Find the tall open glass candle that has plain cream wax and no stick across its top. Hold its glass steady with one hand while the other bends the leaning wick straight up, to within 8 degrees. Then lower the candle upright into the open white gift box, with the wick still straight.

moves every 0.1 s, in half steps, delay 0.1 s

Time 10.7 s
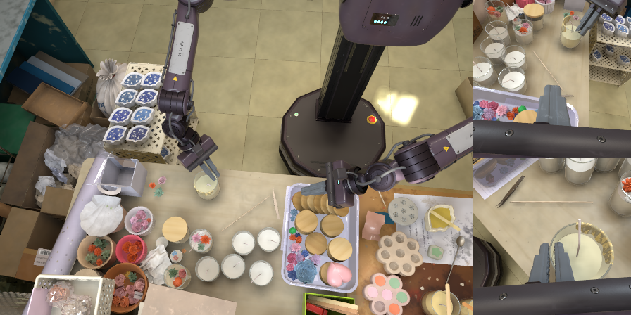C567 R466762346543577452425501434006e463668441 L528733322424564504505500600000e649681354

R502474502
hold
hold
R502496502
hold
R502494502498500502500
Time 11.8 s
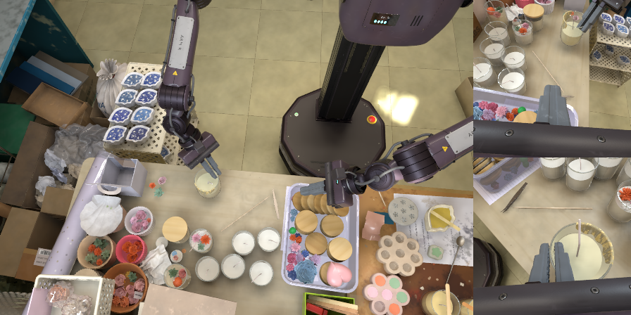C567 R468758345542577452425500434006e463667443 L527733323424564504505500600000e648681354

R572498496500508500500 L469508509
R586496495498510500500 L459512511
R594496496498510500500 L453514511
R598496495500510500500 L453514513
R590496496500510498500 L459514511
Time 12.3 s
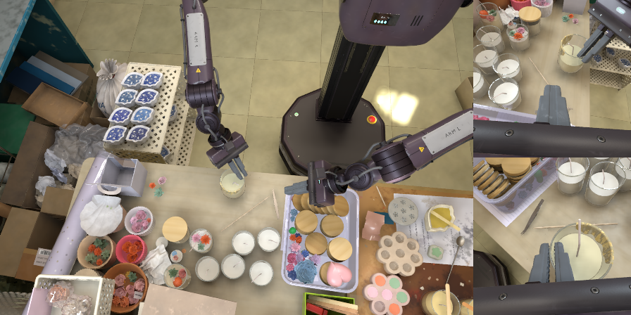C567 R490758344538577448419500441006e463666446 L516737325424564504505499600000e638681356

R578496495498508498500 L467510510
R558496498500506500500 L477506509
R538496500500504500500 L485504506
R522496502
L500498504
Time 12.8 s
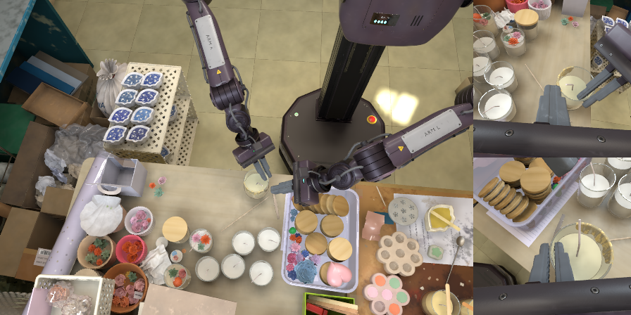C567 R506758342535576446416501446006e463667444 L508740326424564504505499600000e628682358

hold
R502496502 L502498502
hold
hold
L496504504
L489514505
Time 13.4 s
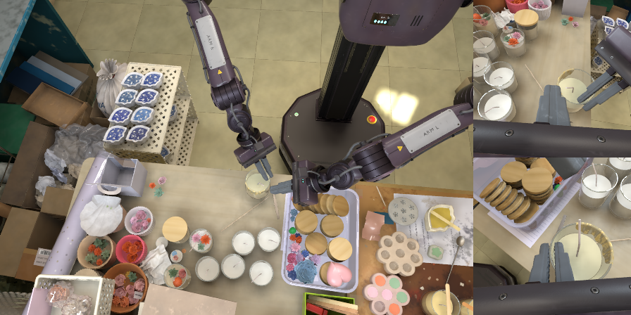C567 R507758342535576446416501446006e463668444 L508740326424564504505500600000e628682358

L481528506
L473536507498500500500
L473534509
L479526512
L490512517
